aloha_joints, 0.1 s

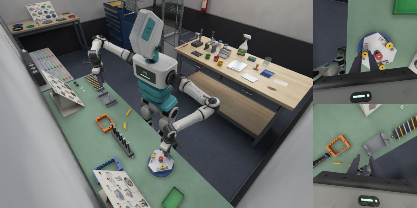R joints 139 65 -118 120 -65 96 101, 355 -295 1111, 0 0 -100, -77 -64 0, 37. L joints 108 77 -117 102 -88 79 -58, 414 436 930, 1 0 -100, 99 14 1, 24. Torso joints 400. Base. Camera 863 730 1935, -53 -46 -71, -65 76 0
[1.877, 1.348, -2.041, 1.787, -1.540, 1.382, -1.006, 0.19, 2.427, 1.136, -2.054, 2.087, -1.128, 1.674, 1.769, 0.29, 0.400, 0.000, 0.000, 0.000]

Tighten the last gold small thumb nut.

[1.856, 1.348, -2.022, 1.788, -1.550, 1.383, -1.482, 0.00, 2.425, 1.136, -2.055, 2.088, -1.130, 1.672, 1.770, 0.29, 0.401, 0.000, 0.000, 0.000]
